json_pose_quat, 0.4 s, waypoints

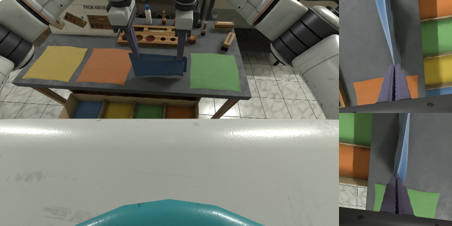R 538 -43 926, 0 0 -100, 100 -7 0, 2. L 554 141 926, 0 0 -100, -100 7 0, 2. Base. Head 0 66. Camera 129 0 1259, 41 0 -91, 0 -100 0
{"right": {"position": [0.538, -0.043, 0.926], "rotation": [0.000, 0.732, 0.682, 0.002], "gripper": 0.002}, "left": {"position": [0.554, 0.141, 0.926], "rotation": [0.002, 0.681, -0.732, 0.000], "gripper": 0.002}, "base": [0.000, 0.000, 0.000], "head": [0.001, 1.150]}

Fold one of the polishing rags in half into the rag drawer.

{"right": {"position": [0.521, -0.042, 0.940], "rotation": [0.000, 0.732, 0.681, -0.002], "gripper": 0.001}, "left": {"position": [0.536, 0.143, 0.941], "rotation": [0.003, 0.681, -0.732, -0.003], "gripper": 0.000}}
